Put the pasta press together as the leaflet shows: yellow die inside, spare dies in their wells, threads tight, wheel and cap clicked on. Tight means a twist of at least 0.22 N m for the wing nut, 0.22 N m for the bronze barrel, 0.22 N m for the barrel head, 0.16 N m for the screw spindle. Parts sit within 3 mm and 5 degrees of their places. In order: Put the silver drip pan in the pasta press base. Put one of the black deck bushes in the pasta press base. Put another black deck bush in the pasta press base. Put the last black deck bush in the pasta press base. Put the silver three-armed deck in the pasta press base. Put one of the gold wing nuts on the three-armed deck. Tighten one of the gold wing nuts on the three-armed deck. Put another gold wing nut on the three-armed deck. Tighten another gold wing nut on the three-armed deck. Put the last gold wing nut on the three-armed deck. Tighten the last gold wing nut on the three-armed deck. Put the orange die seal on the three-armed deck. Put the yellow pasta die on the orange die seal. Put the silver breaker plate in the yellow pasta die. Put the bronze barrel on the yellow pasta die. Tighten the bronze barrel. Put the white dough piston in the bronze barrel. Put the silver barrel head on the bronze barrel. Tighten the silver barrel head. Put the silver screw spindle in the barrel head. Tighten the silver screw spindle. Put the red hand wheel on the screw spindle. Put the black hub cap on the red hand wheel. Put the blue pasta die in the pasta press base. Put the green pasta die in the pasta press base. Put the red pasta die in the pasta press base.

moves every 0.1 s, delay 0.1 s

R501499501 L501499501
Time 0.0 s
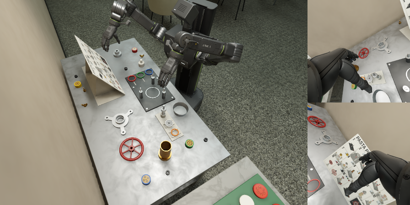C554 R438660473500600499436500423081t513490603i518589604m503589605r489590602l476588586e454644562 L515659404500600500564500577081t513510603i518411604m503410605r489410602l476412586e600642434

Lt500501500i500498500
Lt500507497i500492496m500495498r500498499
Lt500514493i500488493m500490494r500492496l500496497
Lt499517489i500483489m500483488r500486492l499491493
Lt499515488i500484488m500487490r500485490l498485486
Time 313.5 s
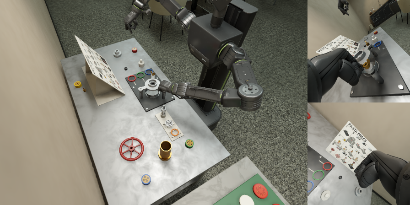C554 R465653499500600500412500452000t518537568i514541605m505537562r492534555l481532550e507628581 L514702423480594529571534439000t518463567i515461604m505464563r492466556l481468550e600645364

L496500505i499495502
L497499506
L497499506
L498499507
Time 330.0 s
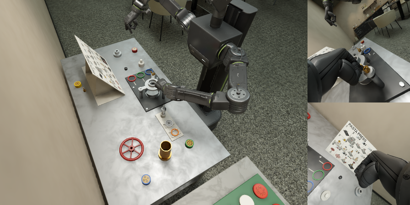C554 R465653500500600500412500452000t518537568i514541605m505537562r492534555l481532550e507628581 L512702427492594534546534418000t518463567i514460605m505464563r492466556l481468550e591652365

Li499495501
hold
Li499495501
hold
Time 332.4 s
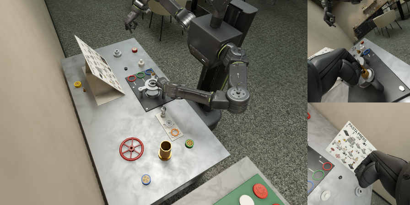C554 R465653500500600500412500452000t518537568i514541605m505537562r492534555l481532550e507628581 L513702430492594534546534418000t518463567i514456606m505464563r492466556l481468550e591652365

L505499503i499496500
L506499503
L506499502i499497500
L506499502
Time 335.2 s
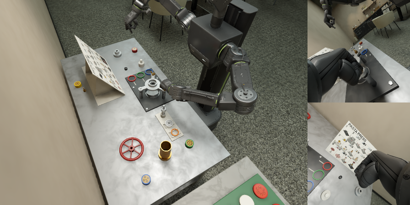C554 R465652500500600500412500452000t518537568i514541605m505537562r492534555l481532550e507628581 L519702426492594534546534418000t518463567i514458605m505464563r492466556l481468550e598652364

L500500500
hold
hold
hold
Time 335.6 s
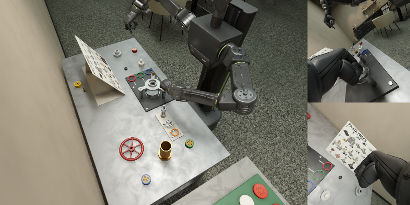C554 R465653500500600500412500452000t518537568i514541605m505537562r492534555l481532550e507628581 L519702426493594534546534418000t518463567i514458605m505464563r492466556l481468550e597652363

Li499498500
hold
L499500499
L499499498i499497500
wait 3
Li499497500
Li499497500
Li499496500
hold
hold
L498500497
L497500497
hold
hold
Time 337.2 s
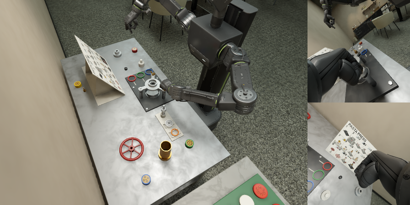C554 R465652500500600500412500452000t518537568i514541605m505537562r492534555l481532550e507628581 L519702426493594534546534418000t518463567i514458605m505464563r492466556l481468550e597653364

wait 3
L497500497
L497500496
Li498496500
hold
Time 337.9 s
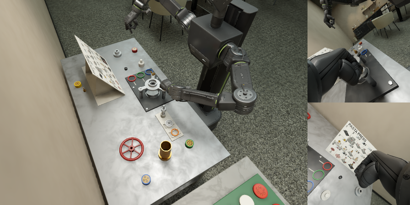C554 R465652500500600500412500452000t518537568i514541605m505537562r492534555l481532550e506628581 L519702426493594534546534418000t518463567i514458605m505464563r492466556l481468550e597653364

hold
hold
hold
L496500496
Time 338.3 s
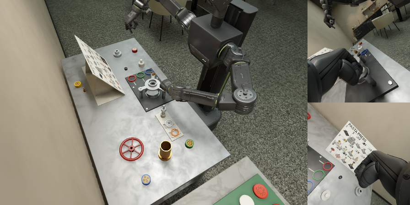C554 R465652500500600500412500452000t518537568i514541605m505537562r492534555l481532550e506628581 L519702426493594534546534418000t518463567i514457605m505464563r492466556l481468550e597653364

L495500495
hold
hold
hold
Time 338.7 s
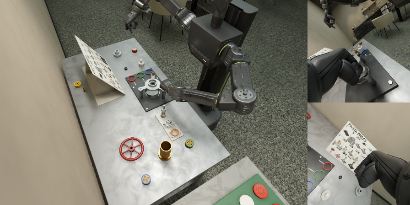C554 R465652500500600500412500452000t518537568i514541605m505537562r492534555l481532550e506628581 L519702426493594534546534418000t518463567i514458605m505464563r492466556l481468550e597653364

hold
hold
L494500496
L493500495
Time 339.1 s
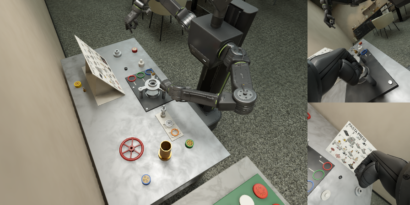C554 R465652500500600500412500452000t518537568i514541605m505537562r492534555l481532550e506628581 L519702426493594535546534418000t518463567i514458605m505464563r492466556l481468550e597653364

hold
Li498495501
Li498494501
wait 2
L496500494
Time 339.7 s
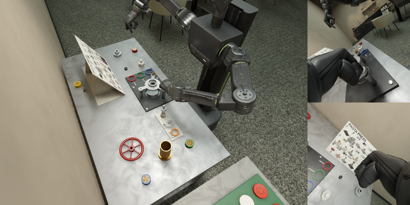C554 R466652500500600500412500452000t518537568i514541605m505537562r492534555l481532550e506628581 L519702425494594535545534418000t518463567i515459605m505464563r492466556l481468550e597653364

Li497493501
L497500494
L496500494
hold
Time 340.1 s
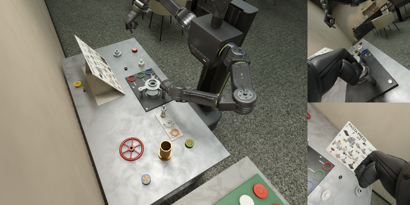C554 R465652500500600500412500452000t518537568i514541605m505537562r492534555l481532550e506628581 L519702425494594535546534418000t518463567i514457605m505464563r492466556l481468550e597653364

hold
Li497496500
hold
Li497497500
hold
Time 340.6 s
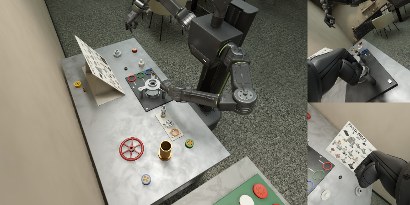C554 R465652500500600500412500452000t518537568i514541605m505537562r492534555l481532550e506628581 L519702425494594535545534417000t518463567i514456606m505464563r492466556l481468550e597653364

hold
Li498498500
L496499494
hold
hold
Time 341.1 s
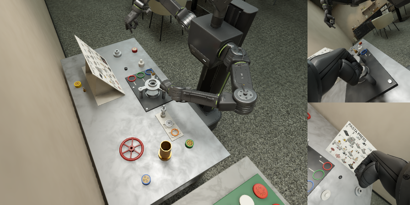C554 R465652500500600500412500452000t518537568i514541605m505537562r492534555l481532550e506628581 L519702425494594535545534417000t518463567i514456606m505464563r492466556l481468550e597653364

hold
Li498500499
hold
hold
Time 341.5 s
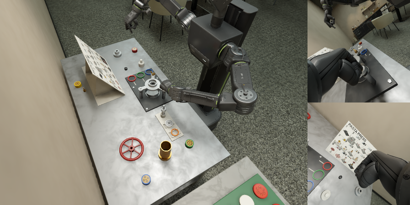C554 R465652500500600500412500452000t518537568i514541605m505537562r492534555l481532550e507628581 L519702424493594534546534418000t518463567i514456606m505464563r492466556l481468550e598653363

hold
hold
L497499495i498500499
L496500495i499500499
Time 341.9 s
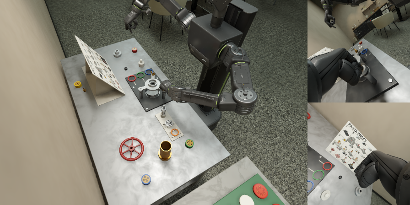C554 R465653500500600500412500452000t518537568i514541605m505537562r492534555l481532550e506628581 L519702424493594534546534418000t518463567i514456606m505464563r492466556l481468550e598653363

hold
Li499501499
hold
hold
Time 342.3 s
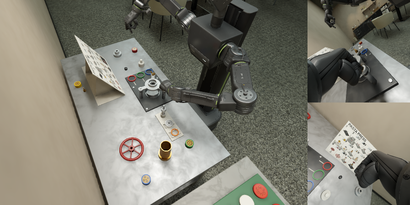C554 R465652500500600500412500452000t518537568i514541605m505537562r492534555l481532550e506628581 L519702424493594534546534418000t518463567i514456606m505464563r492466556l481468550e597653363

hold
L496499494i499501499
L495499494
Li499502499
hold
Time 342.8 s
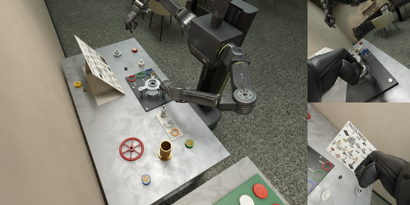C554 R465652500500600500412500452000t518537568i514541605m505537562r492534555l481532550e507628581 L519702424493594534545533417000t518463567i514457605m505464563r492466556l481468550e597653364

hold
hold
Li499502499
hold
hold
L495499493
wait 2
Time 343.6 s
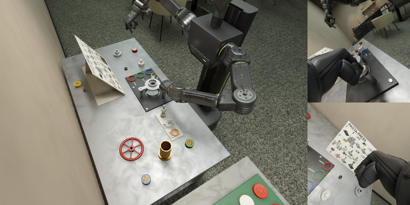C554 R465652500500600500412500452000t518537568i514541605m505537562r492534555l481532550e507628581 L519702424494594534545533417000t518463567i514457605m505464563r492466556l481468550e597653364

L495499493
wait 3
L494499493
Li499503499
L494499492
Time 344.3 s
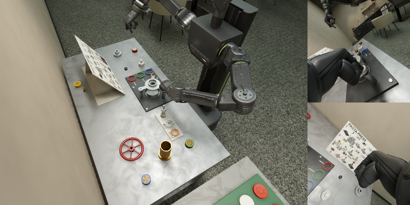C554 R465652500500600500412500452000t518537568i514541605m505537562r492534555l481532550e506628581 L519702424494594534545533417000t518463567i514457605m505464563r492466556l481468550e597653364

hold
Li500504498
hold
L494499493
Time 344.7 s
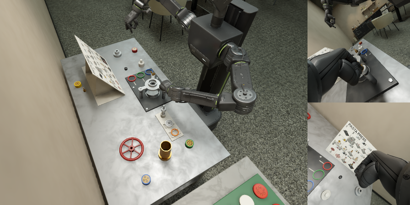C554 R465652500500600500412500452000t518537568i514541605m505537562r492534555l481532550e506628581 L519702424494594534545533417000t518463567i514457605m505464563r492466556l481468550e597653364

L494499493i500505498
hold
Li499505498
hold
Li499504498
hold
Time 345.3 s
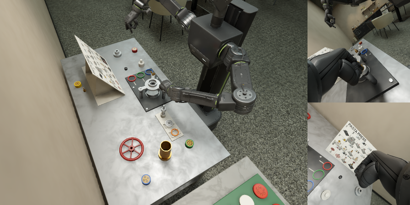C554 R465652500500600500412500452000t518537568i514541605m505537562r492534555l481532550e507628581 L519702424494594534545533417000t518463567i514458605m505464563r492466556l481468550e597653364

L494499492
L493499491
hold
hold
Li499503498
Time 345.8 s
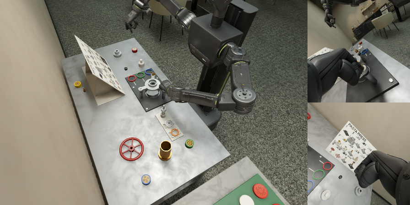C554 R466652500500600500412500452000t518537568i514541605m505537562r492534555l481532550e507628581 L518702424494594534545533417000t518463567i514458605m505464563r492466556l481468550e596653364

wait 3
L494499490i499503498
L494499489i499503498
Li499503498
Li499503498
hold
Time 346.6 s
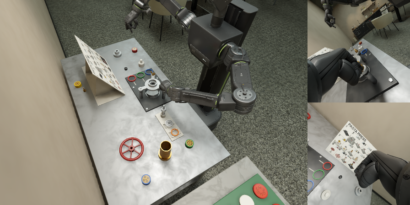C554 R466652500500600500412500452000t518537568i514541605m505537562r492534555l481532550e506628581 L519702424494594534545533417000t518463567i514457605m505464563r492466556l481468550e597654364

hold
hold
L493499490
L493499489
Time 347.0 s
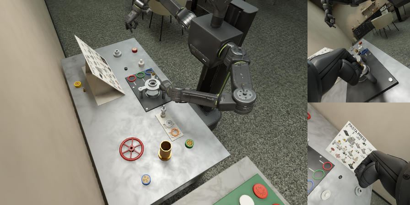C554 R466652500500600500412500452000t518537568i514541605m505537562r492534555l481532550e506628581 L519702424494594534545533417000t518463567i514457605m505464563r492466556l481468550e597654364

hold
Li499504498
Li499503498
L494499493500498501500
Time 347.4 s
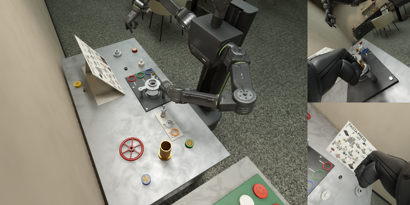C554 R465652500500600500412500452000t518537568i514541605m505537562r492534555l481532550e506628581 L518702422493594534545533417000t518463567i515461604m505464563r492466556l481468550e597654364

Li499500500
Li499500500
Li500499501
Li500498501
